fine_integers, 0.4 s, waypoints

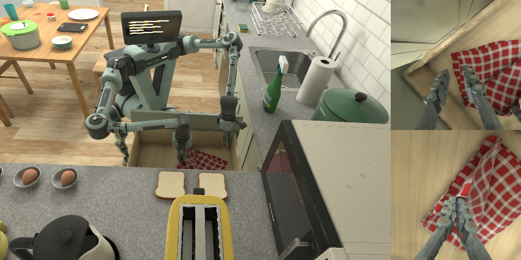R 522 -190 743, -1 0 -100, 71 71 -1, 2. L 635 8 811, 11 5 -99, 36 -93 -1, 27. Camera 1059 -709 1686, -47 53 -70, 70 71 6
52247,-19035,74281,-11995,-28969,121,237,63464,772,81130,-30570,-5625,-1746,2711

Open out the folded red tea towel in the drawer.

51966,-19426,74234,-12311,-28829,142,0,65293,-431,73678,-30412,-5637,-2973,2710
